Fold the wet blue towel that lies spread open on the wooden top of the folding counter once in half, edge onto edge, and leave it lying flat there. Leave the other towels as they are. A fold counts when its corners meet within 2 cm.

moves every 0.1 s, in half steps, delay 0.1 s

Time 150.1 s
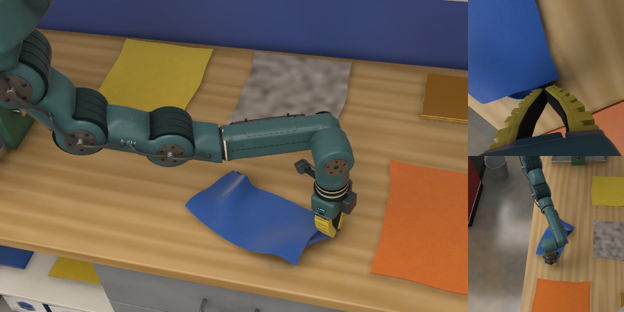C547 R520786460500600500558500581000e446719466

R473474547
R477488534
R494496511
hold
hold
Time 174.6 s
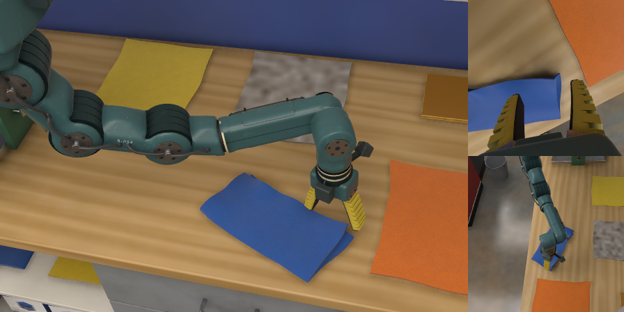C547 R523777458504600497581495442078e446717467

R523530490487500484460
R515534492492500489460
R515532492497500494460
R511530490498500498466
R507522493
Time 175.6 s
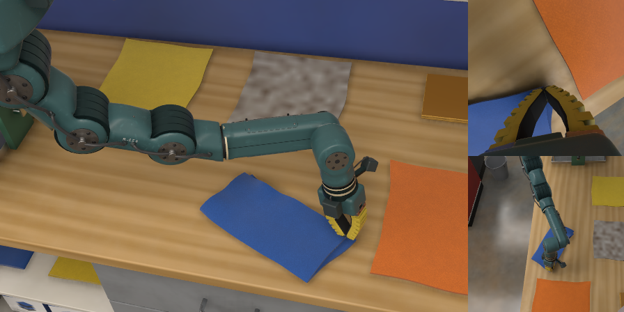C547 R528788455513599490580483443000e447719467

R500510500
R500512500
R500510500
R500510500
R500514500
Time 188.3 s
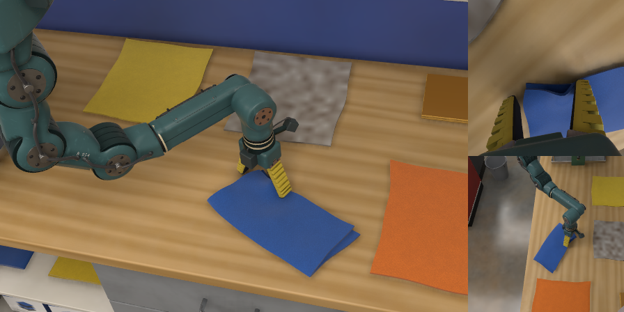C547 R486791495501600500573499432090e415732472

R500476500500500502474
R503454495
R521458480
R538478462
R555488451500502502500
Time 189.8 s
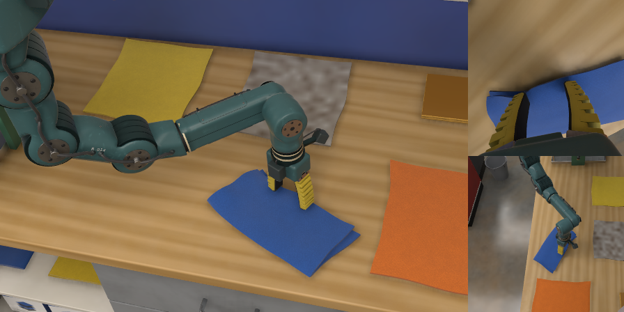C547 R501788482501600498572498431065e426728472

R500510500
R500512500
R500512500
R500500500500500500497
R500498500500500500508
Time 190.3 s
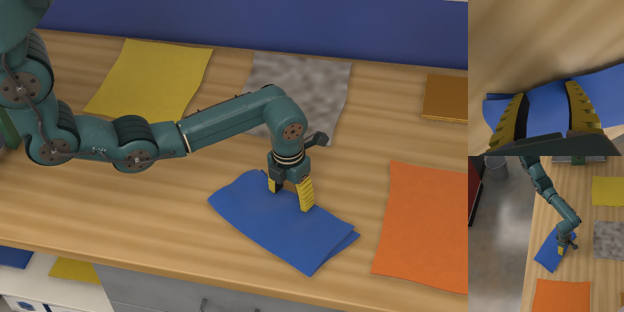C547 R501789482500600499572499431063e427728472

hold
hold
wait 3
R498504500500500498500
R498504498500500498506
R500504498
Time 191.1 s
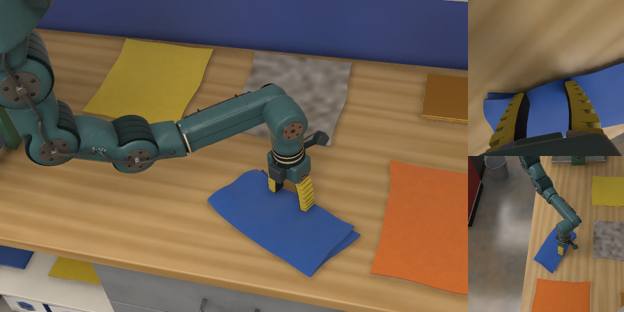C547 R501789482501600498572498431064e426728472

R503506495500500500509
R503506495
R503506495500500500506
R503506495
R503506495500500500507
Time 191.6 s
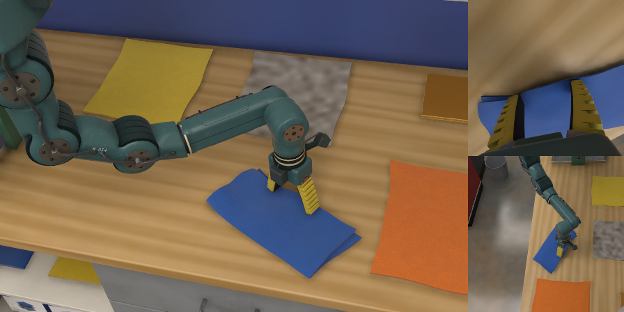C547 R502790481501600499572498431083e427728472

R505504493
R503504493
R501504496
hold
hold
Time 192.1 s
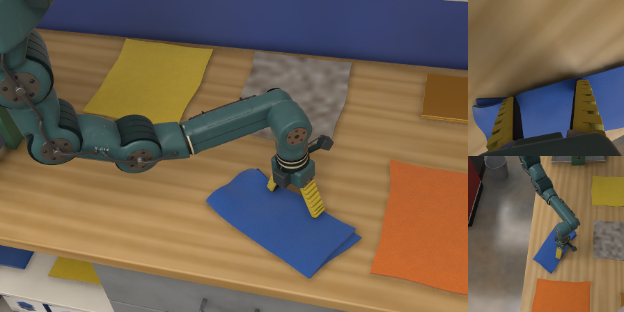C547 R503791480501600499572499431090e428728472

R500476498498500500490
R503454495498500500490
R523460480500498498474
R540480461502496500472
R555490449502496502500
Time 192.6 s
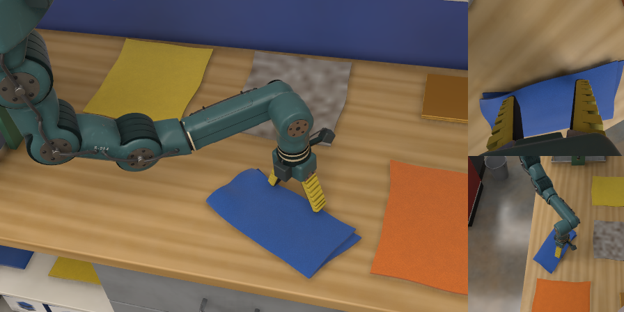C547 R506784477501600499573498431088e432725471

R557498449500496500500
R542516461
R523530476497498496500
R509524491
hold
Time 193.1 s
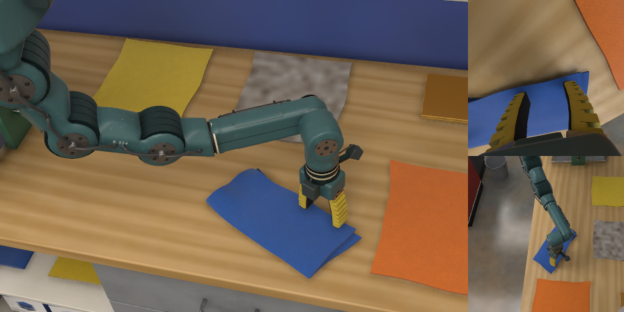C547 R517787466501600499575498433063e442721469

hold
hold
hold
R500504500
R500510500
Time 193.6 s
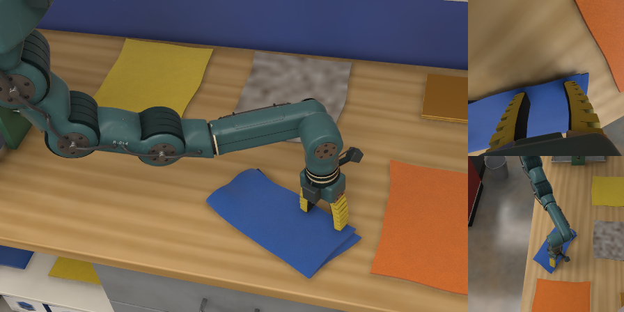C547 R517787466502600498575497433063e441721469

R500512500
R502510500
R500512500
R498514500
R500500500
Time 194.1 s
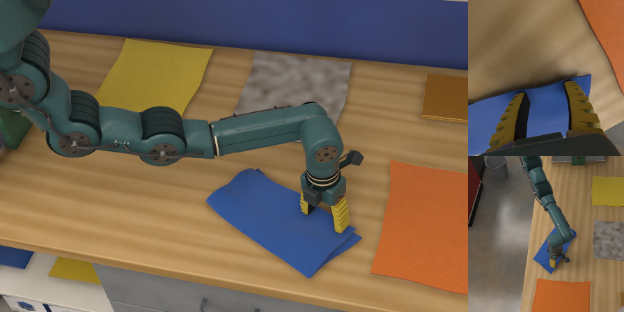C547 R517790466502600498575498433063e442721469

hold
hold
hold
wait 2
R498502500
hold
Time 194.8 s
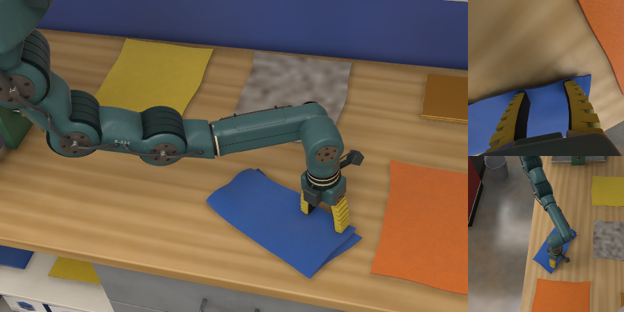C547 R517789466502600499575498433063e442721469

R498504500500500500506
R502506498
R503506495500500500509
R503504495
R503504495498500500507
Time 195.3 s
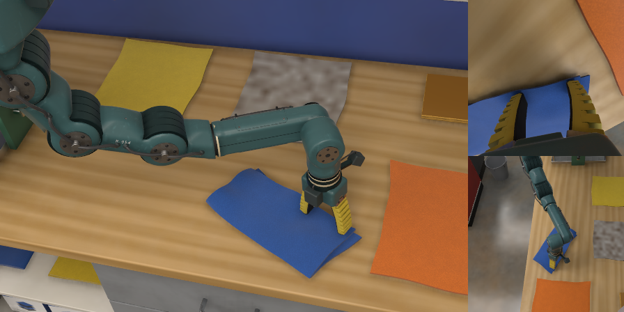C547 R518790466502600499575498433075e443721469

R503504495
R503506495500500500508
R505504495
R505504495
hold
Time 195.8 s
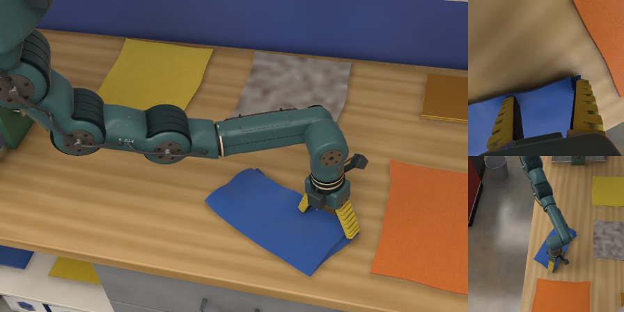C547 R519791464501600498575498433091e445719469

hold
hold
hold
R502478498500504500479
R509458494500508500500
R538466486502516500500
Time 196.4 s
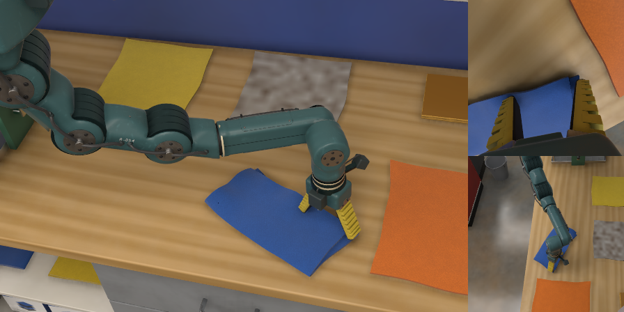C547 R520787464501600499573498432084e445718468

R557484477502522502500
R544490481500516500500
R513496494
R496502501500500500500
hold
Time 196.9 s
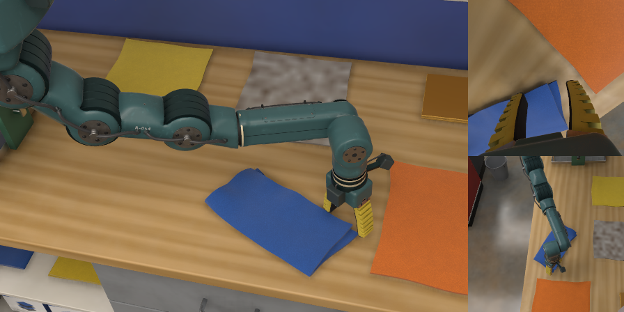C547 R528784460500600499565499424070e455710467

hold
hold
hold
hold
Re498512500
Re496520499
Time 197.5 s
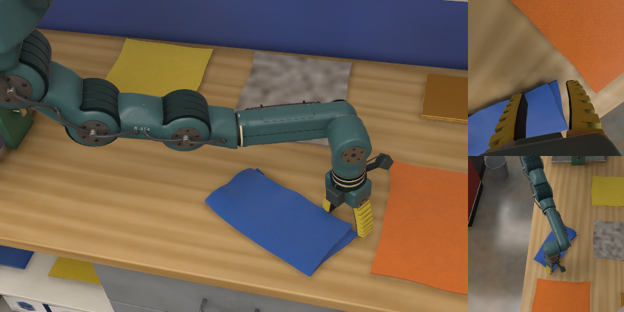C547 R528784460501600499565499424070e455711467

Re496524499
R500498500e498526500
Re498526500
Re500522500
Re500518500
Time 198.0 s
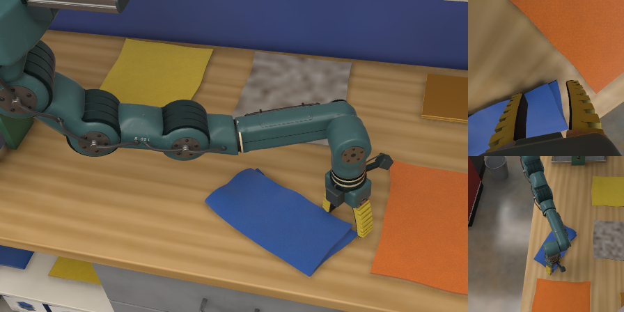C547 R528784460501600499565499424070e454718467

Re502516500
Re502514500
Re502512500
Re502512500
Re502512500
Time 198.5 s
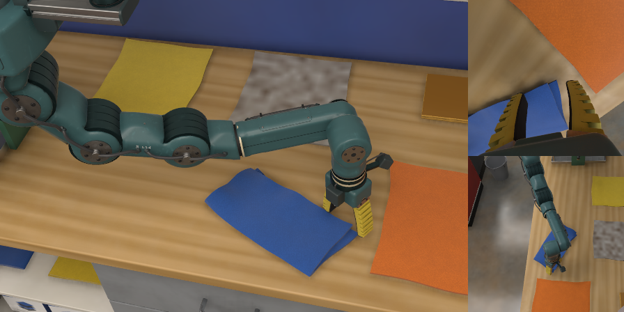C547 R528784460501600500565499424070e453722467

Re502510500
Re502508500
Re502508500
Re502508500
Re502506500
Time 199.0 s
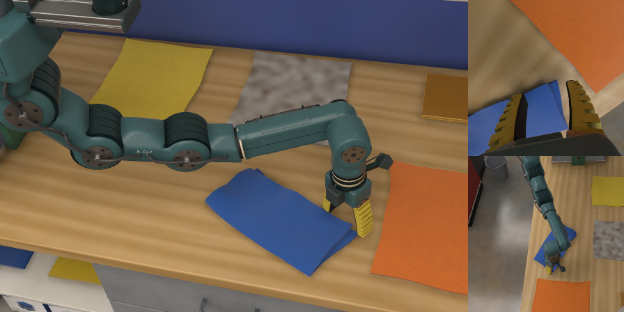C547 R528784460501600499565499424070e453725467

Re502504500
Re502504500
Re502504500
Re502504500
Re502504500
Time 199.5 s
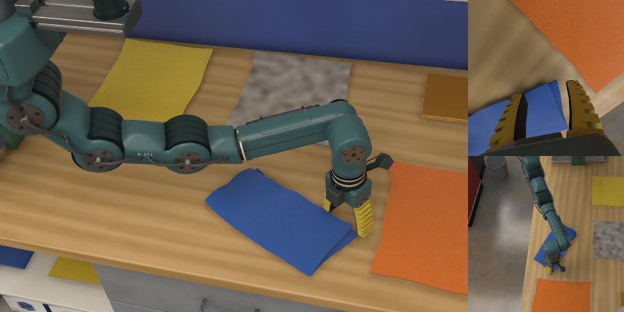C547 R528784460501600500565499424070e453726467

Re502504500
Re502504500
Re502504500
Re500512500
Re502518500
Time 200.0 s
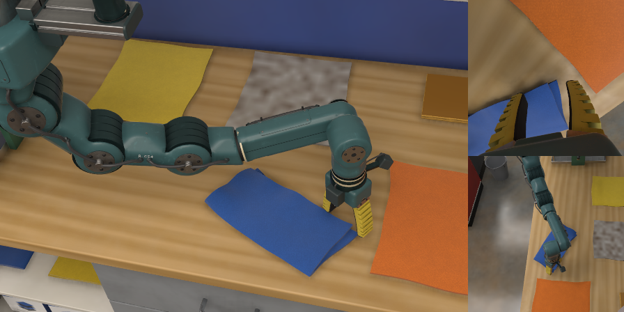C547 R528784460501600499565499424070e453728467

hold
hold
hold
hold
hold
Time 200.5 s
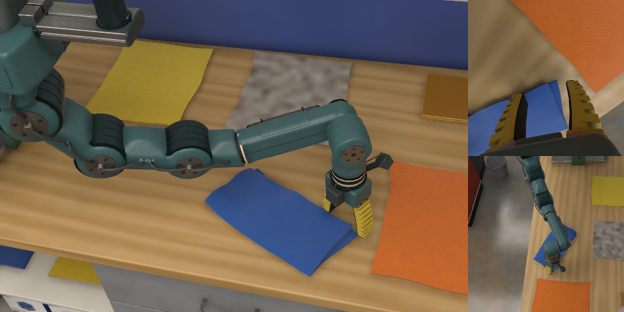C547 R528784460501600499565499424070e453730467

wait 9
R506506497506502509460
R509512494513506518460
R513510492513506518460
R509510494511504517460
R506508497510504515466
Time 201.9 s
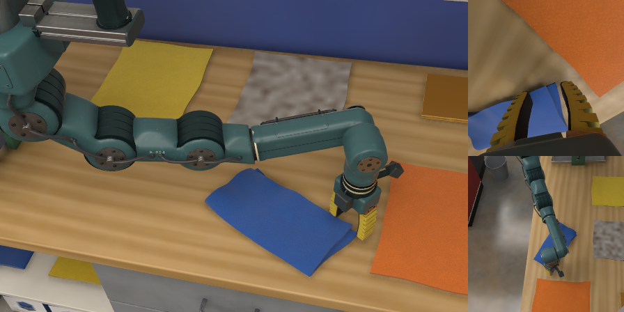C547 R530786459489599508561513422041e465716465

R504500497
hold
R498502500500502500500
hold
hold
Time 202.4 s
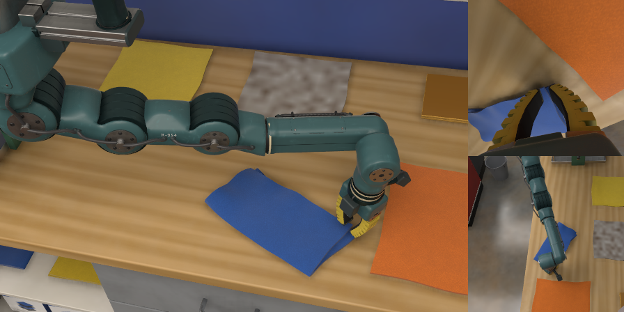C547 R530787459484598512559519421015e468710464

Re496506501
hold
hold
hold
hold
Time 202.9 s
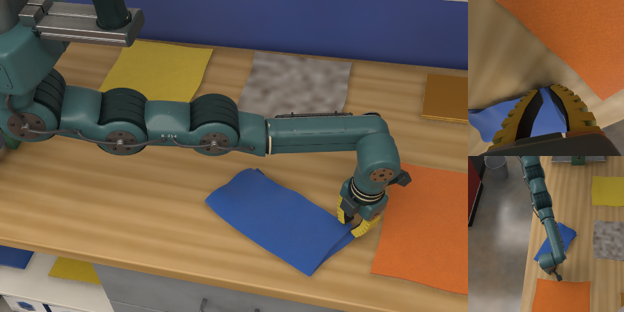C547 R531787459484598512559519421015e468711464

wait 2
Re506486499
Re514464500
Re516456499
Re510464500
Re508478501
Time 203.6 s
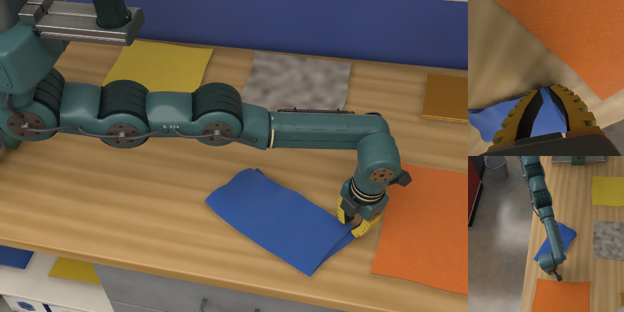C547 R530787459484598512559519421015e471703464

hold
hold
Re494520499
Re488542500
Re484550499
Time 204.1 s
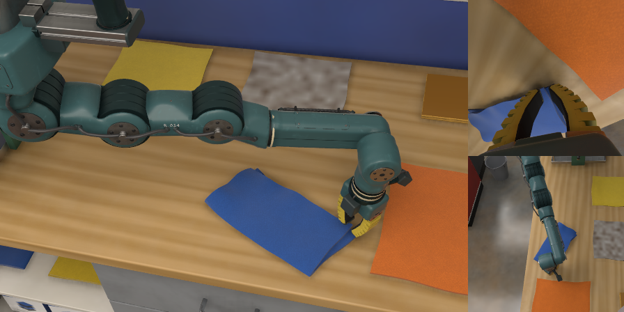C547 R531786459484598512559519421015e470706464

Re486548500
hold
hold
hold
hold
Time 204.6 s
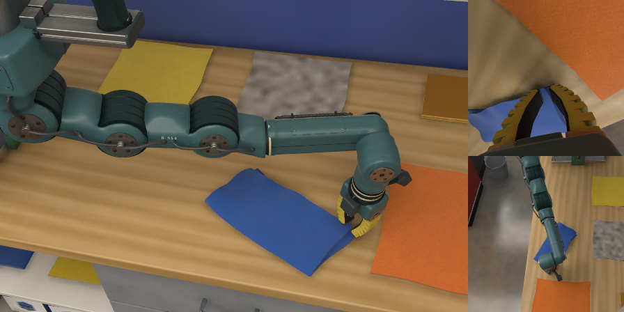C547 R531787459484598512559519421015e468712464

hold
Re506482499
Re514460500
R502502500
R500508500
R498512500
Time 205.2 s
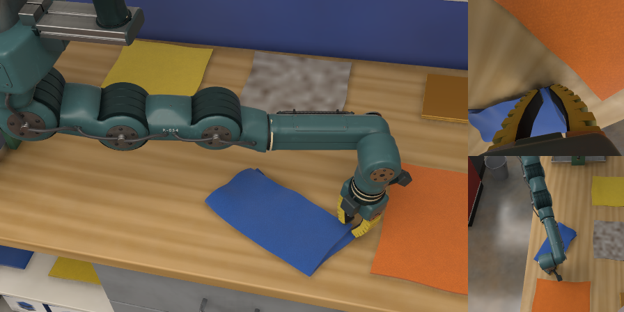C547 R531787459484598512559519421015e469708464

R500510500
R500510500e494518501
R500510500e492522499
R498512500e492518499
R498508500e492512499
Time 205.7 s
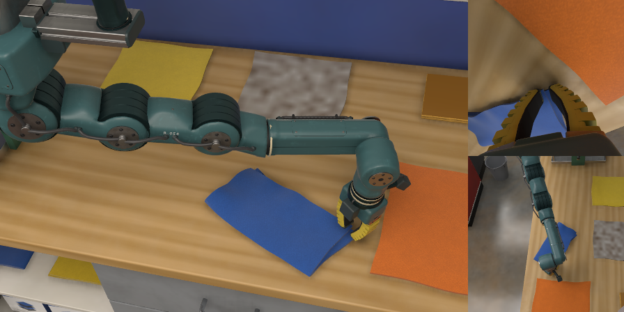C547 R530790459484598512559519421015e469712464

R500498500e500494500
Re502490500
hold
hold
hold
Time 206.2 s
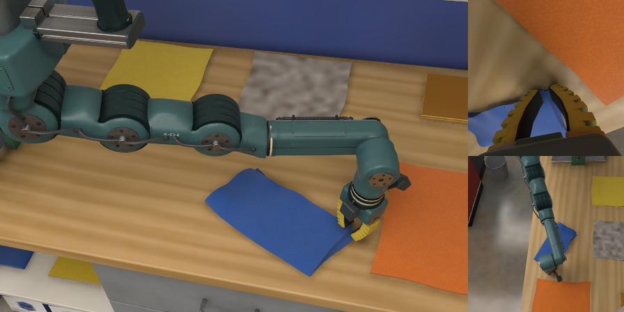C547 R531790459484598512559519421015e469712464

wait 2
R498502500
R498504498500498500494
R502504498
R504504497498500498494
R503502495497500496500
R503502495497500496500
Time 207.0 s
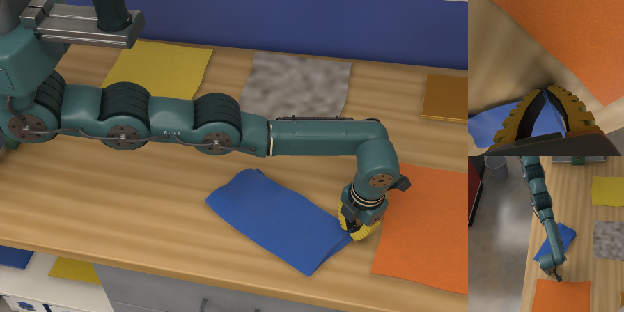C547 R531790458485598510560517422005e469712464

R501502496497500496500
R502502498497500496500
hold
hold
hold
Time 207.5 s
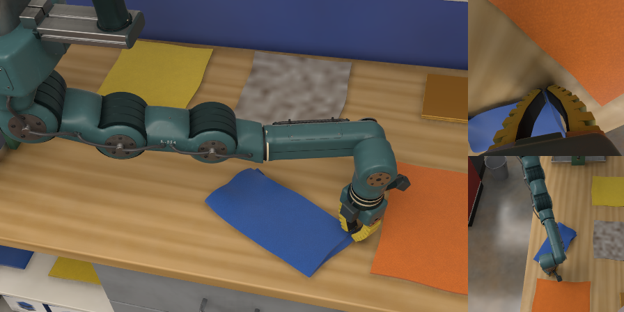C547 R531791457487599509560515421005e467716464

R502502498
R501504496
R501502496
hold
R501502496
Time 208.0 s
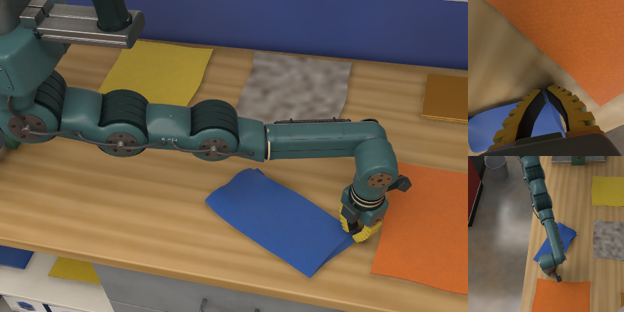C547 R532791457487599509560515421005e467715464

R503502493
R505502491
R503502493498502498500
R501502496
hold
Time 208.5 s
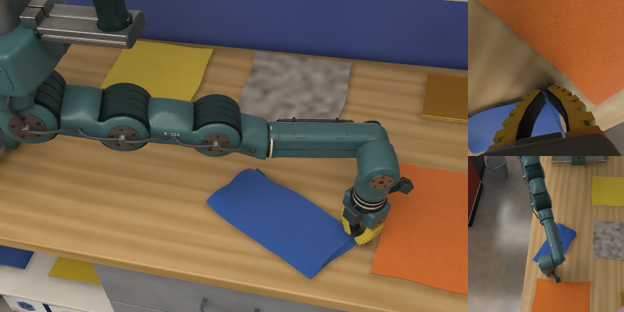C547 R533791456488599508559514421005e469711463

hold
R500482502500498498540
R498466502500498498540
R491460509495498493540
R491458520492496485540
